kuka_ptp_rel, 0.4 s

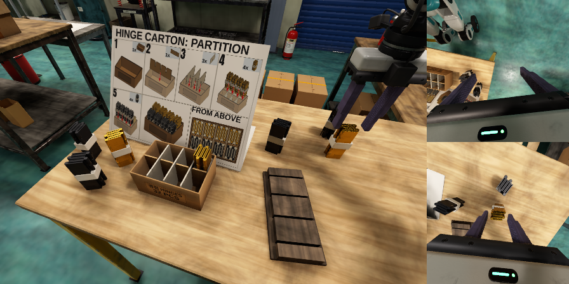R joints 123 53 -120 86 -71 90 38, 497 -357 113, 0 0 -100, -18 -98 0, 57. L joints -6 123 22 89 123 -103 11, 376 461 256, 0 0 -100, 0 100 0, 128. Torso joints 294. Base. Head -3 45. Camera 151 -4 415, 71 -4 -71, -5 -100 0

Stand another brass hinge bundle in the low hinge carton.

R: PTP_REL {A1 -1.99, A2 0.61, A3 -0.41, A4 1.20, A5 -1.23, A6 -2.37, A7 0.54}
